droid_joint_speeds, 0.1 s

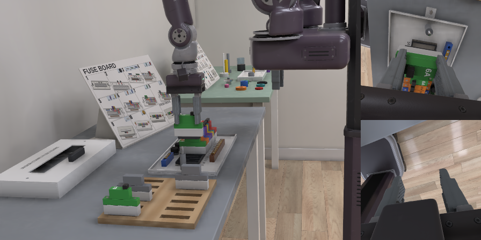R joints 62 28 41 112 -43 0 -19, 186 -425 132, 0 0 -100, 0 -100 0, 58. L joints 6 37 21 132 3 -10 -90, 296 213 144, 0 1 -100, 99 15 0, 44. Torso joints 836. Base. Camera -186 1347 427, 40 -89 -22, -92 -39 -6

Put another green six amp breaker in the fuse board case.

[0.00, 0.01, -0.01, 0.00, 0.00, 0.00, 0.00, 0.39, -0.50, 0.00, -0.05, -0.09, 0.01, 0.14, 0.49, 0.63, 0.000, 0.000, 0.000, 0.00]
